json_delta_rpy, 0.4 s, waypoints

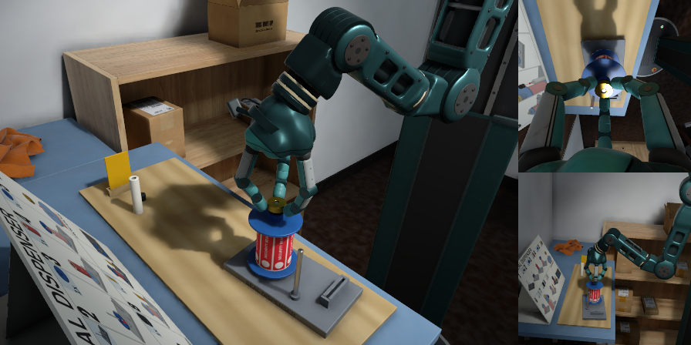R 407 -162 1009, 0 0 -100, -79 62 0, 28, tips 0 -22 152, 17 10 152, -21 12 152. Camera 827 84 1344, -72 -48 -51, -57 82 4

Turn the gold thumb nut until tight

{"arm": {"position": {"x": 1.1, "y": 0.1, "z": -0.9}, "rotation": {"roll": 0.2, "pitch": -0.3, "yaw": -47.8}, "grip": 0.06, "thumb": {"thumb_x": 0.0, "thumb_y": 11.9, "thumb_z": -4.8}, "index": {"index_x": -12.3, "index_y": -7.7, "index_z": -7.2}, "middle": {"middle_x": 15.5, "middle_y": -8.9, "middle_z": -7.5}}}
